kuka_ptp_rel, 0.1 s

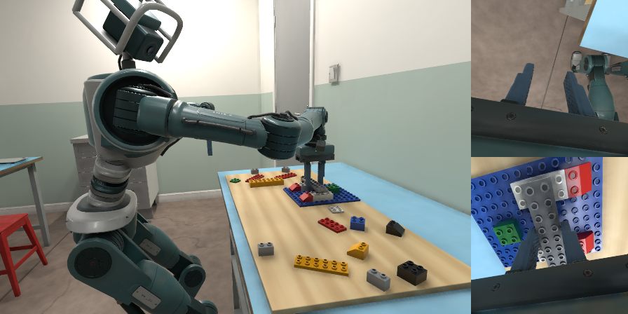R joints 76 24 -74 72 -105 95 -35, 557 -140 59, 0 0 -100, -99 16 0, 31. L joints 63 91 -66 123 -92 87 22, 328 398 89, 0 0 -100, -16 -99 0, 43. Torso joints 339. Base. Camera 80 -852 325, 28 94 -21, 95 -30 -5

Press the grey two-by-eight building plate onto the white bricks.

R: GRIP(1.4)
